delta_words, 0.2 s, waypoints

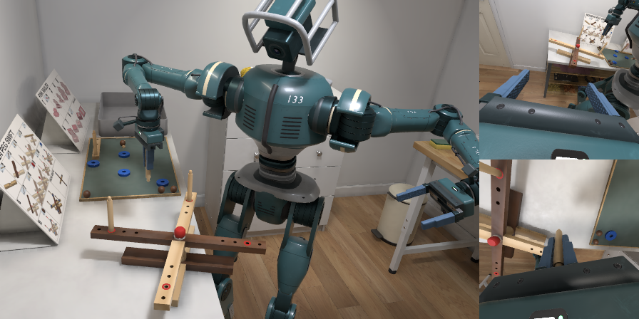R -228 569 1070, 0 100 0, -54 0 84, 14. L 479 494 805, -92 38 -11, -12 0 99, 110. Base. Camera 796, 4 44 90, 100 -10 0

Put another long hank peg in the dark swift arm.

R right 36 near 41 tipaway 0 close 14 L right 0 B500500500
